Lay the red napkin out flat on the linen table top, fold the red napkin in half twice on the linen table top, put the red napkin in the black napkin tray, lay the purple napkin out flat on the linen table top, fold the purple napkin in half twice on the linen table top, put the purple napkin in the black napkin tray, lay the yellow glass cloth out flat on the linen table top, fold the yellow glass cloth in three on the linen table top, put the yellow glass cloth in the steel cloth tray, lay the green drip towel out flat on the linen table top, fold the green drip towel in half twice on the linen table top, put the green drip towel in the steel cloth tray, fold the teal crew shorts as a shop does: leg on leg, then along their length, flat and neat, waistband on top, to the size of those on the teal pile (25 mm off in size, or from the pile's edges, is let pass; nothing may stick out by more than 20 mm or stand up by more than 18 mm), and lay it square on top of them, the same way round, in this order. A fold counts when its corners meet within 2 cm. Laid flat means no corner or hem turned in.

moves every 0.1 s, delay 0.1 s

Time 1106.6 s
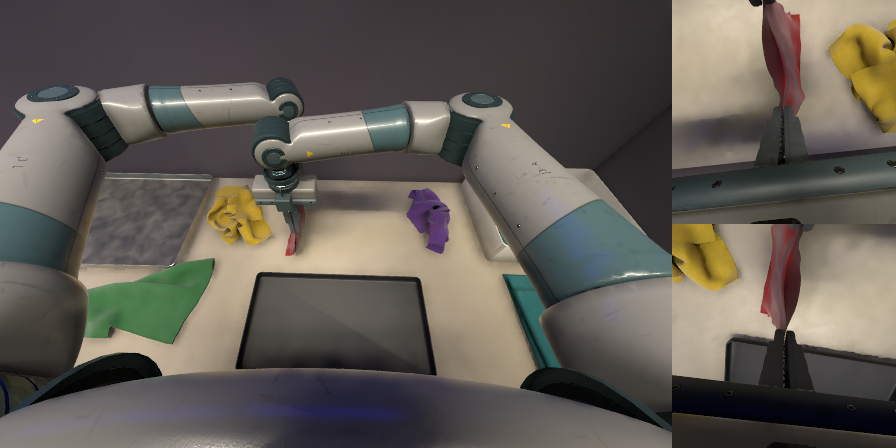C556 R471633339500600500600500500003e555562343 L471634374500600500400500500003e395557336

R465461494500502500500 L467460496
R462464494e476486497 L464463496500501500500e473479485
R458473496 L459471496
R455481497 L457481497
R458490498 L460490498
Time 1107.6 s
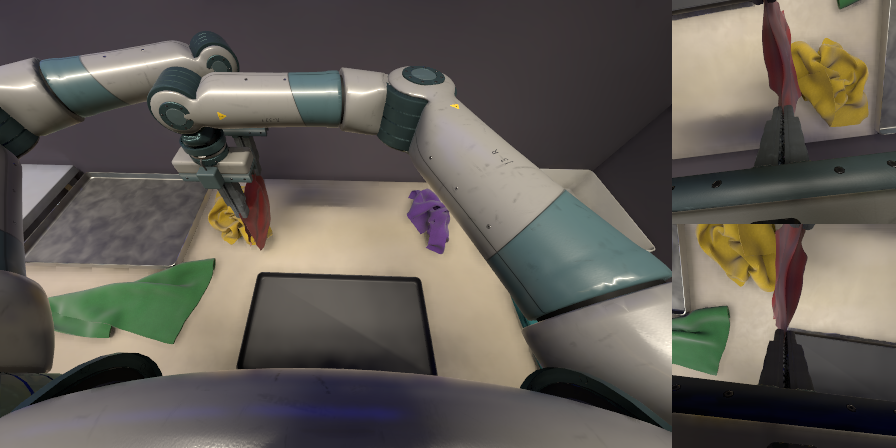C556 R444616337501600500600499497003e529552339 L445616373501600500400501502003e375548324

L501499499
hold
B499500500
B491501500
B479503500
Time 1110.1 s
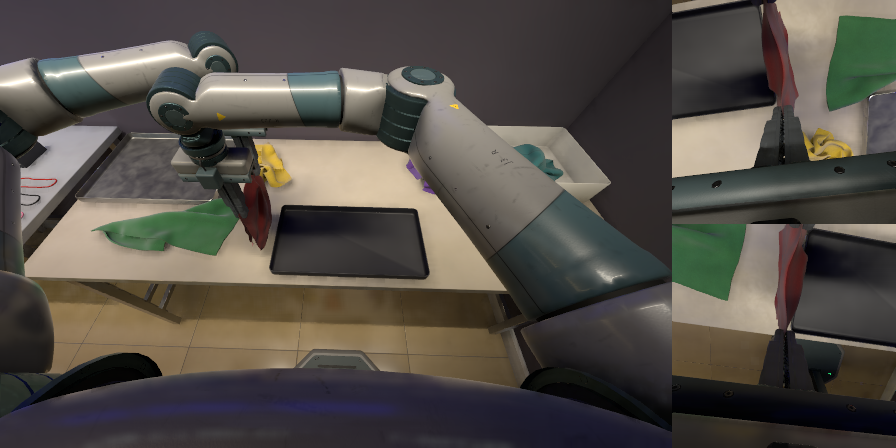C556 R443616337500600500600500497003e528552339 L444616373500600500400500503003e374548324

hold
hold
hold
hold
R501499499
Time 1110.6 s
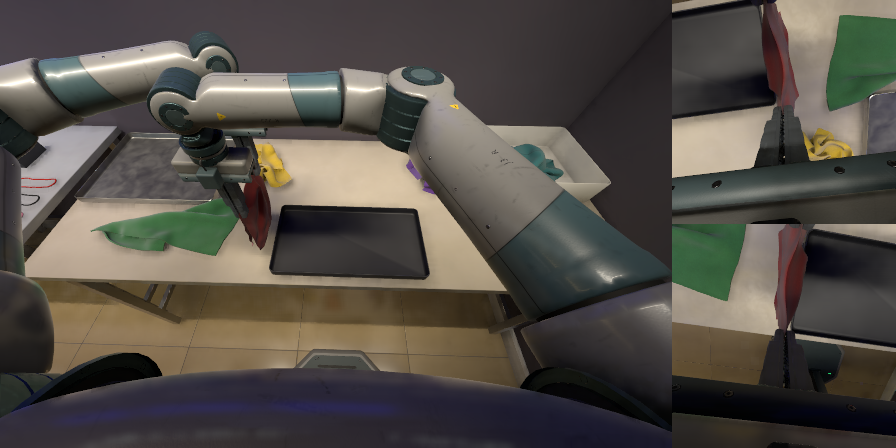C556 R444616337500600500600500497003e528552339 L444616373500600500400500503003e375548324

hold
hold
hold
hold
R501505497500500501500 L501504498500500501500
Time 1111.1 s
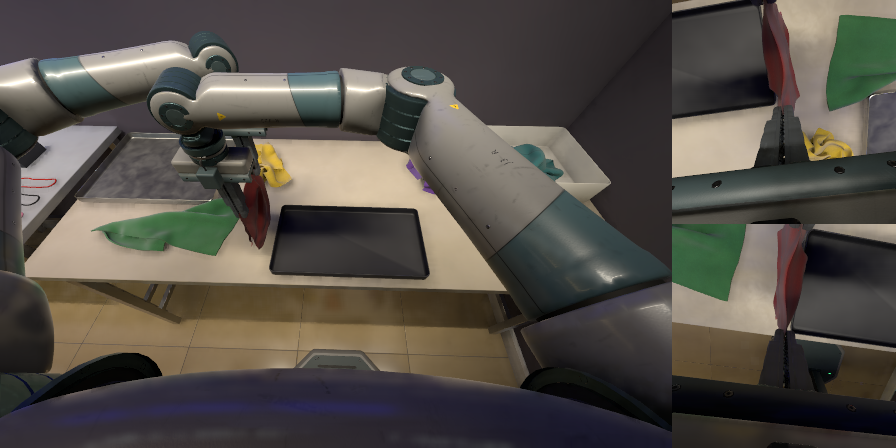C556 R444616337500600500600500497003e528552339 L444616373500600500400500503003e375548324

R500513496500500502500 L501511497500500502500
R500524495500500504500 L501521496501500504500
R501531495500500505500 L503528496501500505500
R507533495500500507500 L508531496501500507500
R515530495500500508500 L515530496501500508500
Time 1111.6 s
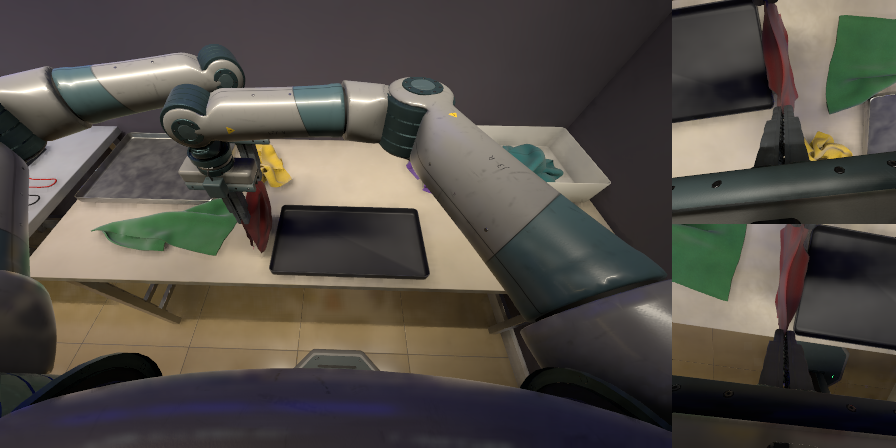C556 R443622336497600500600503497003e530557339 L444622372497600500400497503003e376551325

R524523496500500510500 L524523497501500510500
R531516496500500511500 L532515497501500511500
R535511496500500512500 L536510497501500511500
R537509496500500511500 L537508497501500511500e550500525
R536510497500500511500 L536509497501501511500
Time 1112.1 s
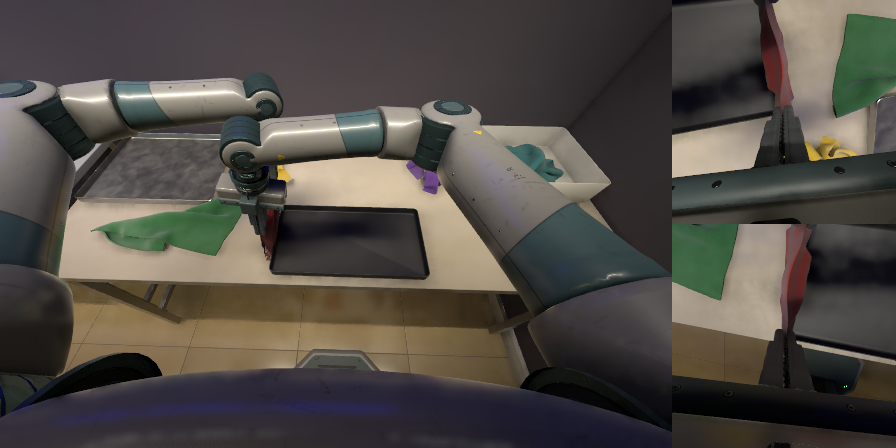C556 R454633335482598501598518497003e553568342 L455632371482598501402482502003e393555335

R535512497500500511500 L535511498501501511500
R534514497500500511500 L534514497501500511500
R534515497500500511500 L533515498501500511500
R533517497500500510500 L533516498501500510500
R532519498500500509500 L532518498501500510500
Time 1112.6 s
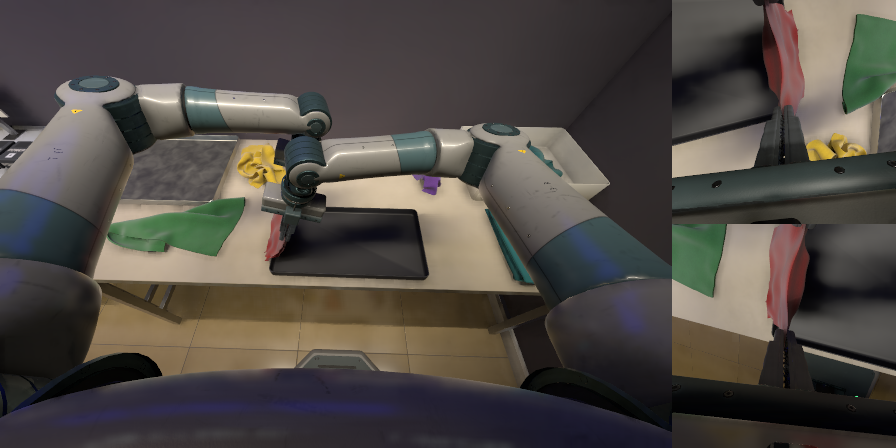C556 R466639335468595501595532497003e572576340 L467638370468595501405468503003e410557342

R531521497500500509500 L531521497501500509500
R530522498500500508500 L529523497501500508500
R529523498500500508500 L528523498501501508500
R528524498500500508500 L527524498501501508500
R528525497500500507500 L527525498501500507500
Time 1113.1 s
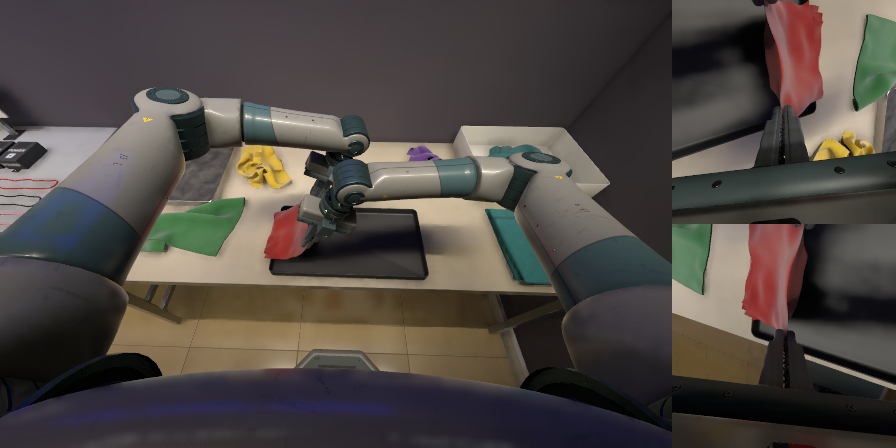C556 R478647334456590501590544497003e593586332 L480647370456590501410456502003e431564345

R528526498500500507500 L527526498501500506500
R527527498500500506500 L526527498501500505500
R526528498500500505500 L526527498501501505500
R525529498500500504500 L526527498501501504500
R524528498 L525527499
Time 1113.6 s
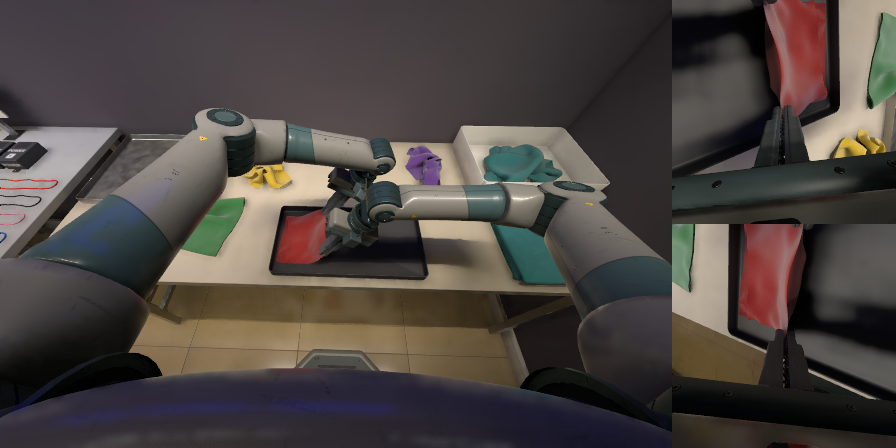C556 R490658334448585501585552497003e608594321 L491658369448585501415448502003e449572344

R522524498 L523522499501500501500e535516491
R518517498501500501500 L518517499
R511510498 L511509499
hold
hold
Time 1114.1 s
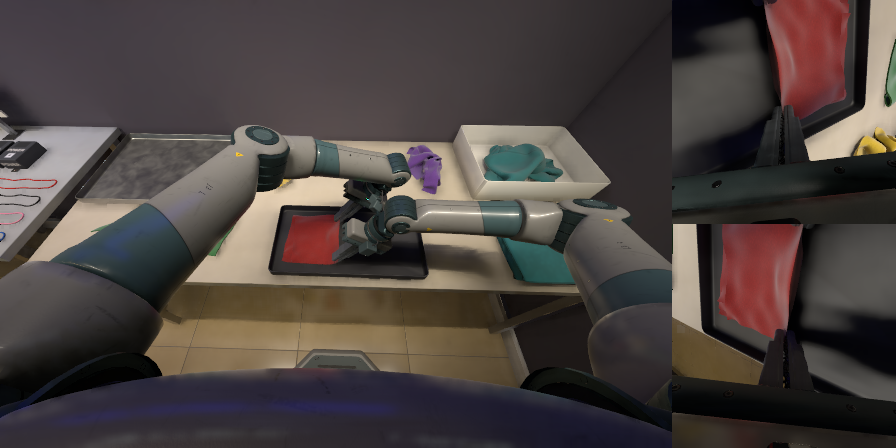C556 R499667334445584502584555498003e617597314 L500667369445584502416445502003e462578340

hold
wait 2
R499499499
R498499499
L498499499
hold
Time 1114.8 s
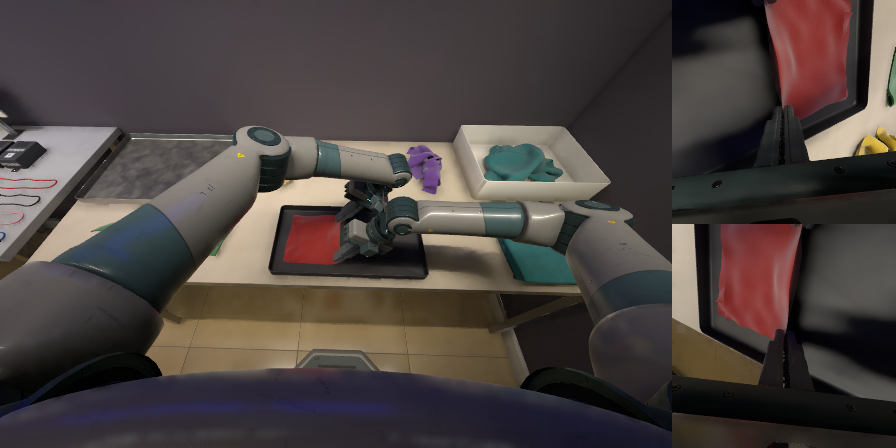C556 R499667334445584502584555498003e617597314 L500667369446584502416446502003e462578340

hold
hold
hold
R500496499500500497517 L500496499500500498517
R502493499500500494525 L502494499499500494525
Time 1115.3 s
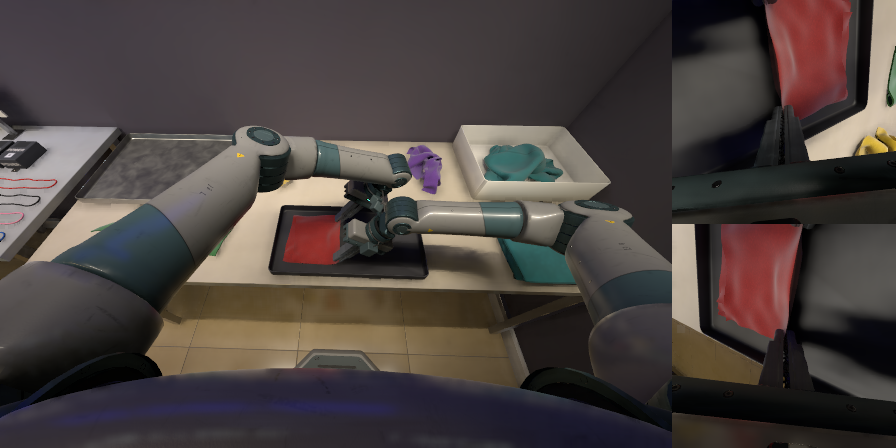C556 R499667334445584502584555498003e617597314 L500667369446584502416446502004e462578341

R509491499499500488500 L509492499499500488500
R517492498499500482500 L517492499499500483500
R524493498499500478500 L524493498499500479500
R526493498499500477500 L525492498499500477500
R521488499500500479500 L519487498499500478500
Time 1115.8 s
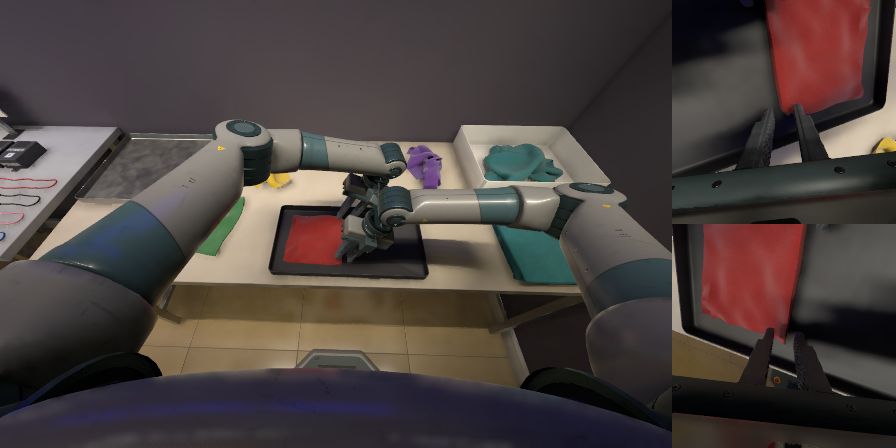C556 R504664334463593501593537497028e613591320 L506664369463593501407463503028e455576342

R511482499500500481500 L510482499500500481500
R495479499500500483500 L495479499500500484500
R480479499499500484500 L480479500499500485500
R464483500499500486500 L464484500499500487500
R453488501500500488500 L453489501499500489500
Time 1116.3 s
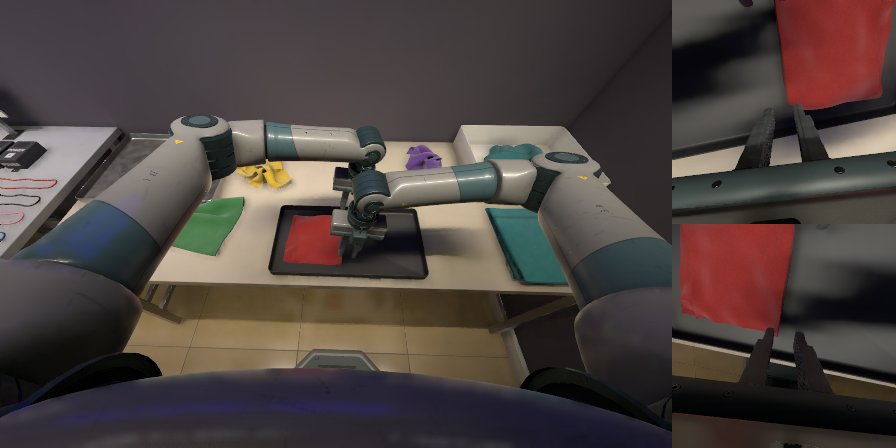C556 R503657334490599500599510497028e594581333 L504657369490599501401490503028e431573344

R445495500500500491500 L445496500499500491500
R444500500500500494500 L444500500499500493500
R451503500500500496500 L451503500
R462505500500500497500 L462504500500500497500
R478504500 L477503500
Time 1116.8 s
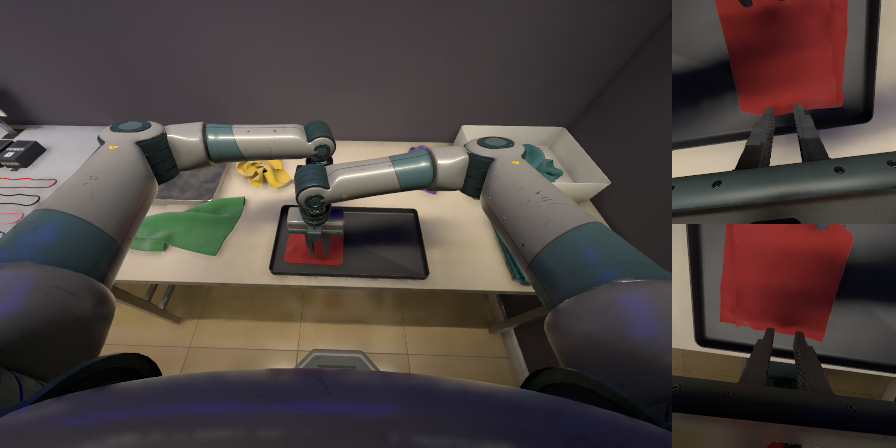C556 R485657334499600500600501497028e572581339 L486656370499600500400499503028e411574340

R490502500
hold
hold
hold
hold
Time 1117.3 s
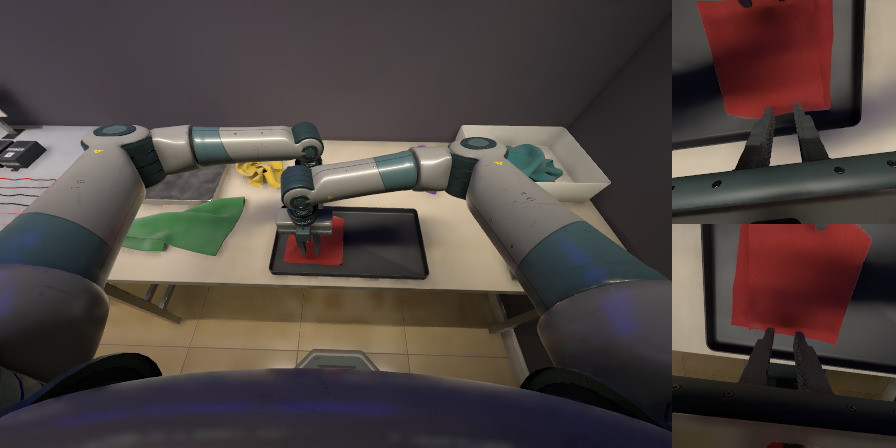C556 R480658334500600500600500497028e564581339 L481657370500600500400500503028e404574338

hold
hold
R502499499 L502499499
hold
hold
hold
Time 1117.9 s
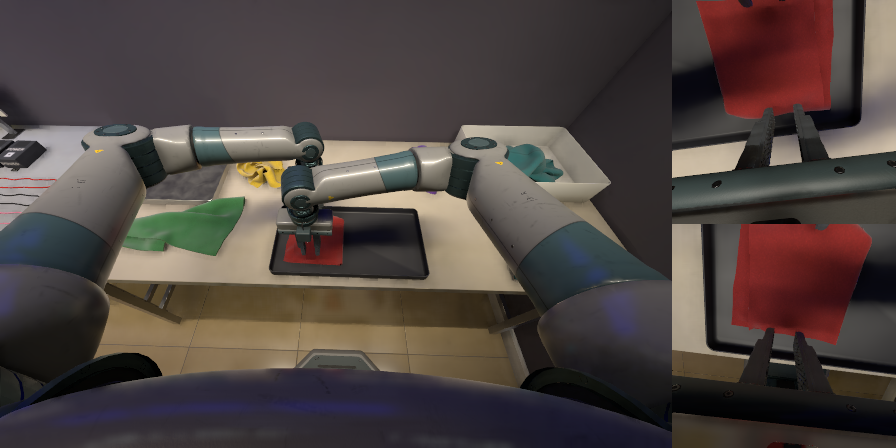C556 R481658334500600500600500497028e565581339 L482657370500600500400500503028e404574338

hold
R494499503501500500497 L495500499499500500497
R487500507503500500490 L487502499498500500490
R476502514505500500500 L477504500496499500500
R467505518506500500491 L469507500494500500491
R463509522508500500500 L466511500492500500500
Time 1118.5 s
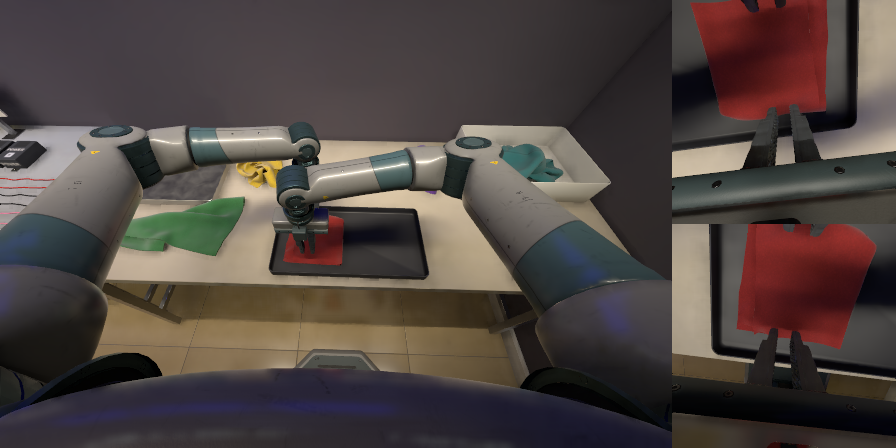C556 R477658337500600502600500497018e561581339 L478658370500600498400500503018e402575337

R463513521509500500492 L467515500491500501493
R471518517508500500500 L475518499492500501500
R480520512506500500500 L483519499494500501500
R490520506504500501500 L492518498
R496518503 L497517498
